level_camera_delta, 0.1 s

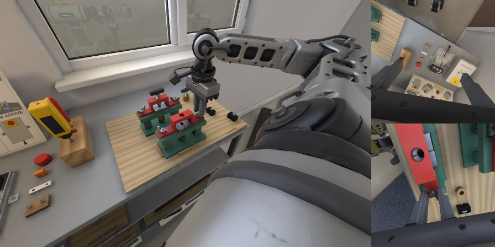R 48 295 374, -1 100 0, -51 -1 86, 20. L -378 -76 44, 0 100 0, -67 0 -74, 110. Base. Head -48 44. Camera 429, 0 69 72, 100 0 0

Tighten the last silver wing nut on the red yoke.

R500501500500558500499 L500500500 B500500500
